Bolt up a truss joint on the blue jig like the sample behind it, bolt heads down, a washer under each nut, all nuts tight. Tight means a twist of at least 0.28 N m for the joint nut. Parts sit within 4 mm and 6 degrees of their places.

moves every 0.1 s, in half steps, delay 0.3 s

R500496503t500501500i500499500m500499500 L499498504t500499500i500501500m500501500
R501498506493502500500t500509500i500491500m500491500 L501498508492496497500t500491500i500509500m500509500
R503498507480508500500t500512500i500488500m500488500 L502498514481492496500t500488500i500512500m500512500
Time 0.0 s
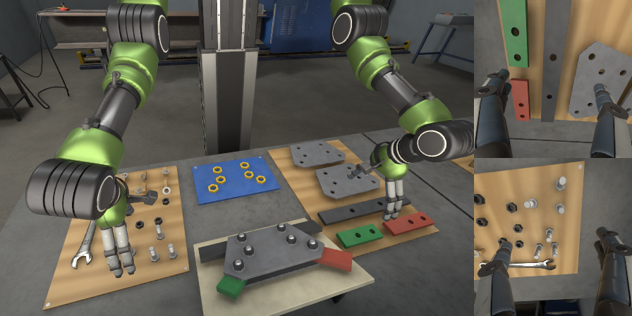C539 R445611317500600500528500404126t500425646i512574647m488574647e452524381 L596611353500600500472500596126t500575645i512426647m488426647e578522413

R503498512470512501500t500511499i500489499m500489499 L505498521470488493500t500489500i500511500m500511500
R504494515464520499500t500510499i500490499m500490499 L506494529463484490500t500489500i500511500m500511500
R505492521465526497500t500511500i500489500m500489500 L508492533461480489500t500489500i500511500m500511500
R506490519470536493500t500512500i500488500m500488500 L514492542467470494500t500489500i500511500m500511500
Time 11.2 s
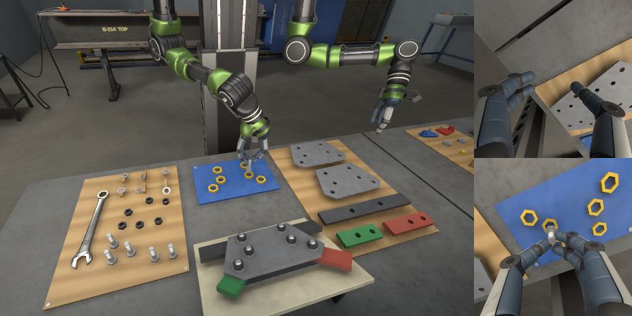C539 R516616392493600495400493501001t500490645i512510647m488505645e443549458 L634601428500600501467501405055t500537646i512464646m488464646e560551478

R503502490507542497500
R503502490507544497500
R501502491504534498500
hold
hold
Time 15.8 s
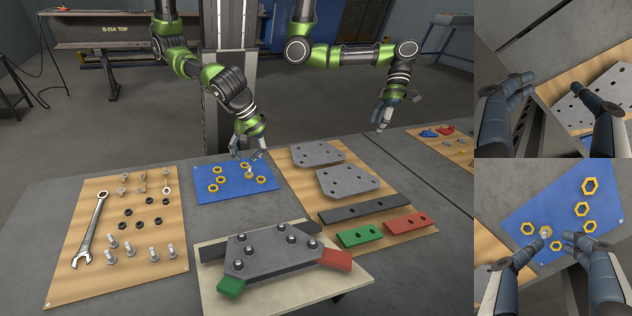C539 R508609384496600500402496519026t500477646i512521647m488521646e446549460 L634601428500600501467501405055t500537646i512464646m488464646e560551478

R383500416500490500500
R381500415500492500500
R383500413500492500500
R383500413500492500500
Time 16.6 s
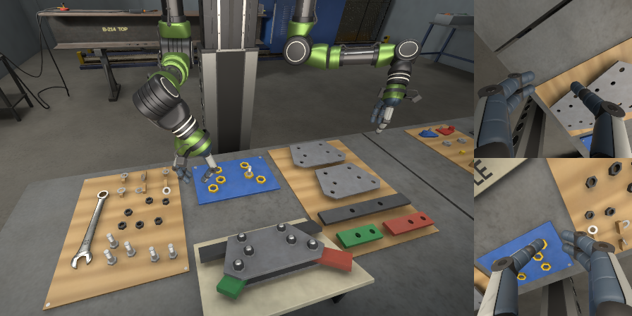C539 R474608359498600500400498510026t500477646i512521647m488521646e454551447 L634601428500600501467501405055t500537646i512464646m488464646e560551478

R385498417501492498500
R385500417500492500500
R382500418500490500500
R388508422500492500500
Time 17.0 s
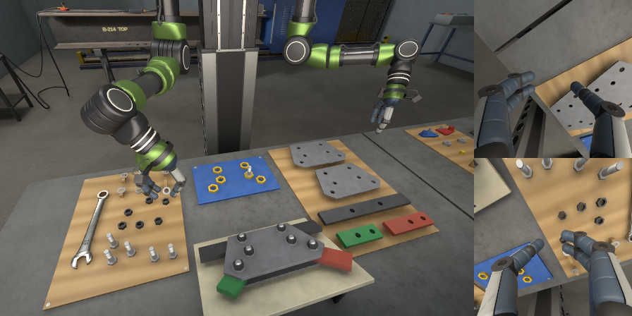C539 R456608345499600500400499504026t500477646i512521647m488521646e451549431 L634600428500600501467501405055t500537646i512464646m488464646e560551478

R403520433500492500500
R429524451
R458516472
hold
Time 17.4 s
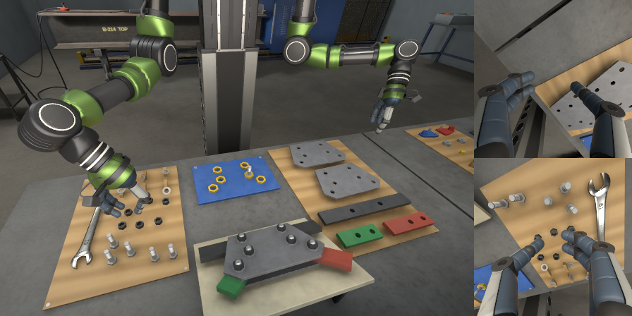C539 R436609330500600501400500499026t500477646i512521647m488521646e442542410 L634600428500600501467501405055t500537646i512464646m488464646e560551478

hold
hold
hold
hold
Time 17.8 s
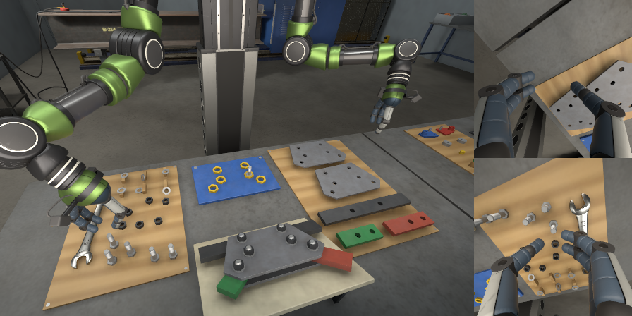C539 R429612325500600501400500497026t500477646i512521647m488521646e439539404 L634600428500600501467501405055t500537646i512464646m488464646e560551478

hold
R500500500
hold
R502500501
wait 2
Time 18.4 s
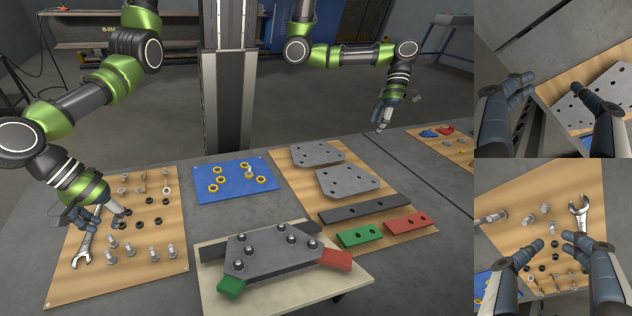C539 R429612325500600501400500497026t500477646i512521647m488521646e439539404 L634600428500600501467501405055t500537646i512464646m488464646e560551478

R500514503498498499500
R502530504
R500542503
R500544503
R499540502
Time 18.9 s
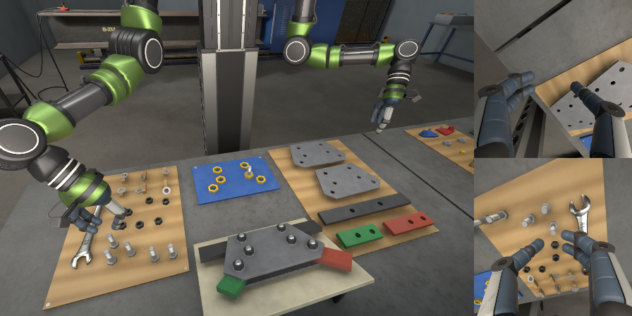C539 R429613325500600500400500497026t500477646i512521647m488521646e439539404 L634600428500600501467501405055t500537646i512464646m488464646e560551478

R500532503
R500520503
R500510503
hold
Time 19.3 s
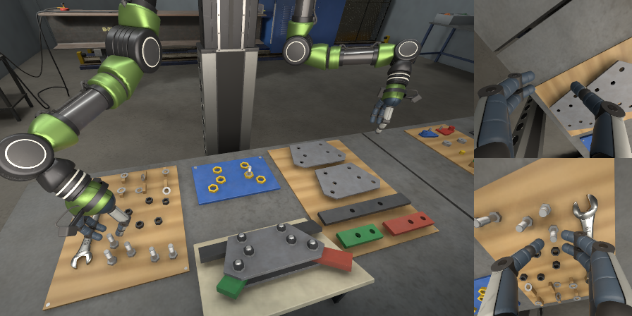C539 R429621325501600500400501496026t500477646i512521647m488521646e438538402 L634600428500600501467501405055t500537646i512464646m488464646e560551478

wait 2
Rt500505500i500496500m500496500
Rt500506500i500495500m500495500
Rt500506500i500495500
Rt500506500i500495500m500495500
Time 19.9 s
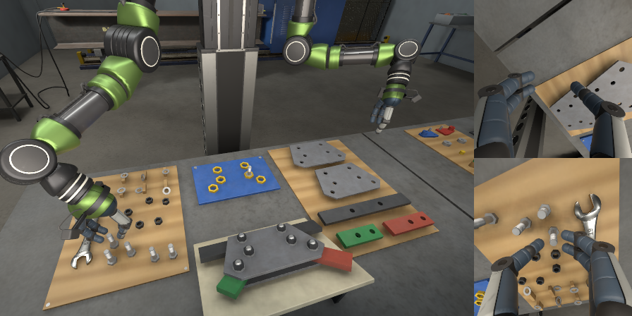C539 R429622325500600500400500496026t500478646i512521647m488521646e438537401 L634600428500600501467501405055t500537646i512464646m488464646e560551478

Rt500506500i500495500m500495500
Rt500506500i500495500m500495500
Rt500506500i500495500m500495500
Rt500501500i500497500m500495500
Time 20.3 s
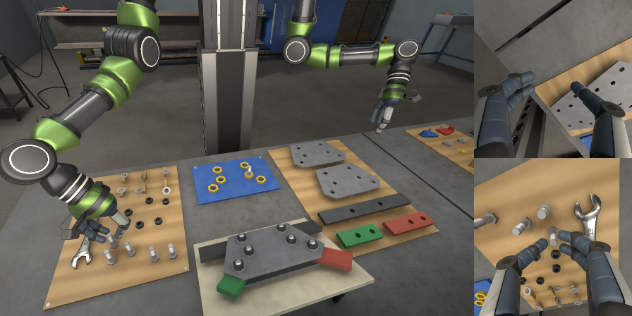C539 R429622325500600500400500496012t500485646i512515647m488515647e438537401 L634600428500600501467501405055t500537646i512464646m488464646e560551478

Rt500500499i500500499m500495500
Rm500495500
Rt500503499i500498499m500500499
Rt500506498i500495499m500499499
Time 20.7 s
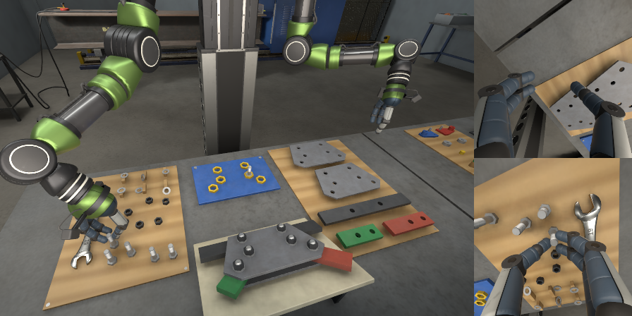C539 R429622325500600500400500496004t500489646i512512648m488510647e438537401 L634600428500600501467501405055t500537646i512464646m488464646e560551478

R499496502t500505499
R500486503
R500470503t500502499i500494498
R503444502
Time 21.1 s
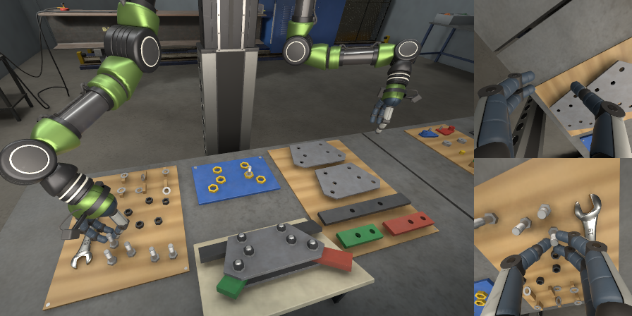C539 R429622325500600500400500496002t500490645i512512647m488507646e438537401 L634600428500600501467501405055t500537646i512464646m488464646e560551478

R508424506
R529418525500502500500
R554428549499504502500
R577450570499506502500t500504499
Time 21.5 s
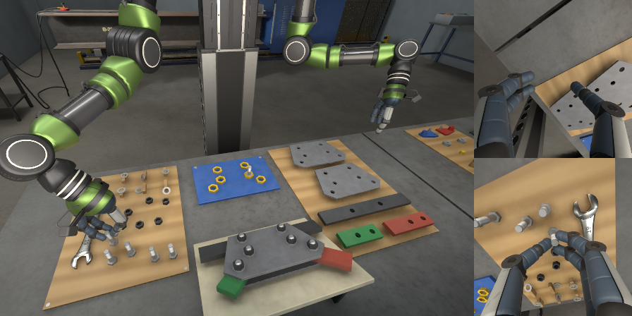C539 R429617325500600500400500496002t500490645i512512647m488506646e439539404 L634600428500600501467501405055t500537646i512464646m488464646e560551478

R593470587499506502500m500499500
R602484595499506502500i500494498
R604492599499506502500t500505498i500493497m500498499
R602498601498508503500
